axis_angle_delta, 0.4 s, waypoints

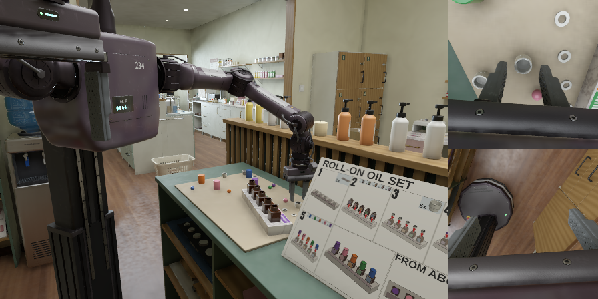R 402 -400 426, 0 0 -100, 0 -100 0, 110. L 479 465 52, 0 0 -100, -80 -59 0, 40. Base. Camera 666 -571 478, -42 88 -23, 90 43 -1

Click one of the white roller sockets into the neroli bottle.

right position: 0.0 0.0 0.0
left position: 0.0 0.0 -1.8; rotation: 0.86 -0.27 0.43 0.1
base: 0.0 0.0 0.0
